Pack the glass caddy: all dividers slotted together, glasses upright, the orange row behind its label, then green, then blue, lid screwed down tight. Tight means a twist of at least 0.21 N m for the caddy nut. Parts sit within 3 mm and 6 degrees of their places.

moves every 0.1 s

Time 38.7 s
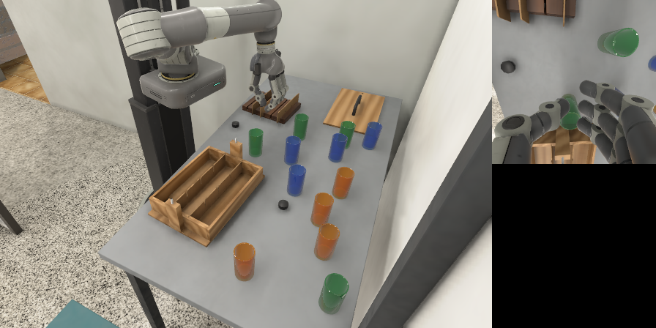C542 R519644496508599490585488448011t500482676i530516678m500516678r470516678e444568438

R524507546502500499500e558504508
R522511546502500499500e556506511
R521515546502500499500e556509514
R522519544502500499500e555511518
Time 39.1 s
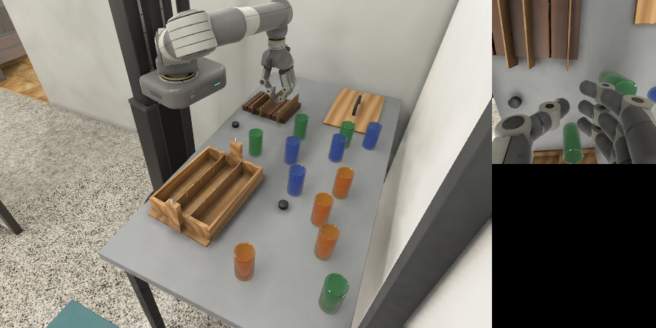C542 R530649519507599492585489448011t500482676i530516678m500516678r470516678e470569443

R522522543502500499500e552513520
R521525541502500499500e548516521
R519526536e542518521
R515522526
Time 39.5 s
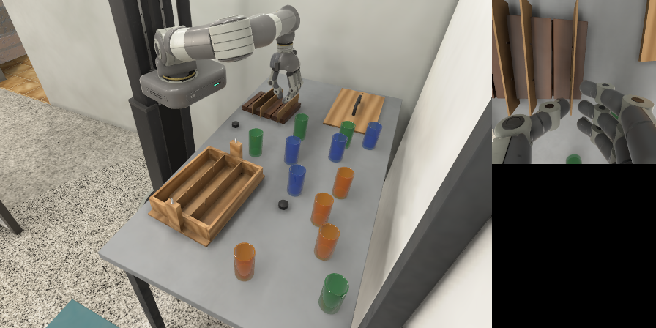C542 R538659536507599493585490448011t500482676i530516678m500516678r470516678e493575454

R509516517502500499500
R504509507
R501503501
hold
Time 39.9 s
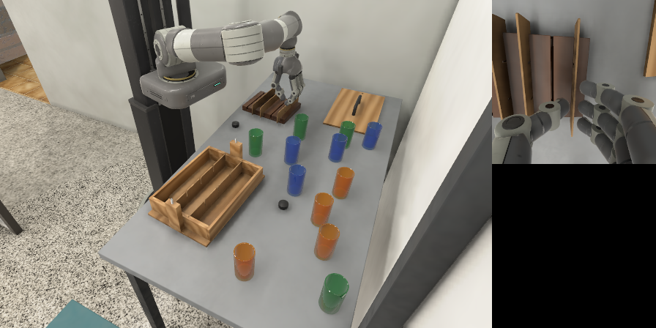C542 R542665542508600495584491447011t500482676i530516678m500516678r470516678e497579456

R500499500500500500500
hold
R500501500
R501506500
